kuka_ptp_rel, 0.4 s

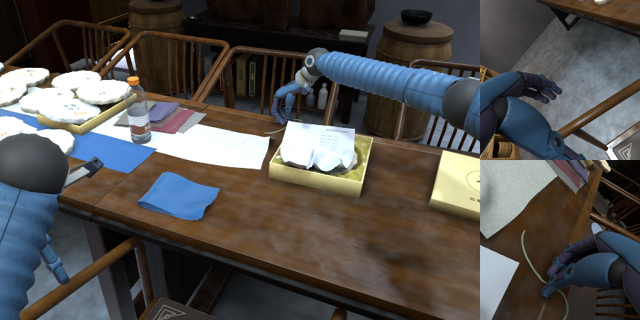R joints 41 72 -33 49 91 -56 -31, 633 -1006 15, -9 1 -100, 99 -9 -9, 14, tips 15 27 144, 23 55 142, 6 56 142, -10 57 138. L joints 67 12 -59 95 30 -99 60, 776 -96 181, 0 0 -100, -100 0 0, 116, tips 15 27 139, 23 -111 142, 6 -111 142, -11 -111 137. Torso joints 337. Camera 312 160 652, 33 -77 -55, -92 -39 0

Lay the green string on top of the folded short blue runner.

R: PTP_REL {A1 0.78, A2 -0.31, A3 -0.28, A4 -0.58, A5 -0.48, A6 -0.93, A7 -0.03}
R: GRIP(0.0)
R: SET_thumb({thumb_x 0.0, thumb_y 4.8, thumb_z -1.1})
R: SET_index({index_x 0.0, index_y -5.7, index_z 0.0})
R: SET_middle({middle_x 0.0, middle_y -6.4, middle_z 0.1})
R: SET_ring({ring_x 0.0, ring_y -7.7, ring_z 0.1})
